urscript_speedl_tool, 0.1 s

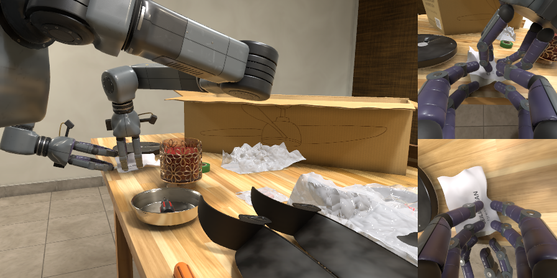R -241 272 1055, 4 96 28, 23 26 -94, 11, tips 22 -15 176, 22 15 176, -22 15 176, -22 -15 176. L -313 262 1055, 92 28 29, 33 -11 -94, 30, tips 22 25 176, 22 -24 176, -22 -25 176, -22 24 176. Camera 296, 0 18 98, 100 0 0

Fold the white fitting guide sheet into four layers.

speedl(in_tool([-0.001, 0.003, 0.006, 0.00, 0.00, 0.00]), a=5) # right
rq_move(235) # right
set_thumb([0.000, 0.000, 0.000]) # right
set_index([0.000, 0.000, 0.000]) # right
set_middle([0.000, 0.000, 0.000]) # right
set_ring([0.000, 0.000, 0.000]) # right
speedl(in_tool([0.000, 0.000, 0.000, 0.00, 0.00, 0.00]), a=5) # left
rq_move(205) # left
set_thumb([0.000, 0.000, 0.000]) # left
set_index([0.000, 0.000, 0.000]) # left
set_middle([0.000, 0.000, 0.000]) # left
set_ring([0.000, 0.000, 0.000]) # left
